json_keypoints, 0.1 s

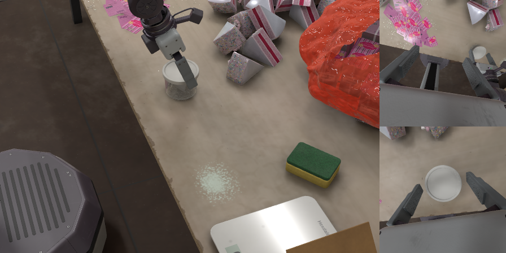R 474 -239 67, 34 2 -94, 5 -100 0, 104. L 514 -3 291, 0 0 -100, 0 -100 0, 104. Camera 100 -1268 964, 25 66 -70, 93 -36 -1
{"right": {"points": [432.8, -241.6, 179.9, 470.4, -177.3, 67.2, 476.7, -301.1, 66.9]}, "left": {"points": [514.6, -3.7, 410.6, 514.3, -65.4, 290.5, 514.4, 58.6, 290.7]}}

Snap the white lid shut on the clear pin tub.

{"right": {"points": [430.9, -240.7, 204.4, 468.7, -176.5, 91.8, 475.0, -300.3, 91.5]}, "left": {"points": [514.8, -3.8, 410.4, 514.4, -65.5, 290.3, 514.4, 58.5, 290.6]}}
